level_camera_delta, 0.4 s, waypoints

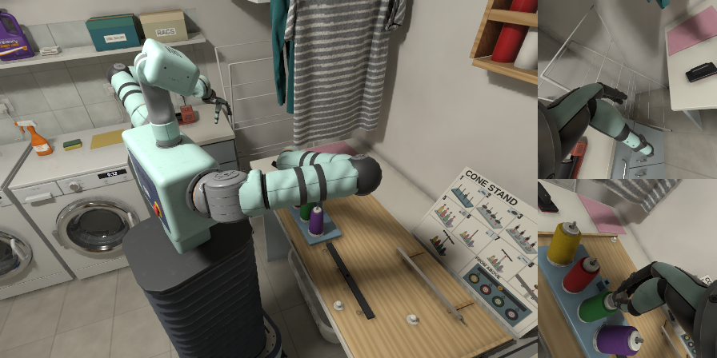R 105 683 831, 0 100 0, 78 0 62, 8, tips 13 27 104, 20 47 105, 5 49 105. L -245 571 1248, 0 100 0, -54 0 -84, 81, tips 13 10 103, 18 -89 104, 3 -90 105. Base. Camera 861, -3 60 80, 100 6 0

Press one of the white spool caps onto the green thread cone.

R499508501500500500492t501506498i499496498m500497499 L500500500t500500500 B500500500
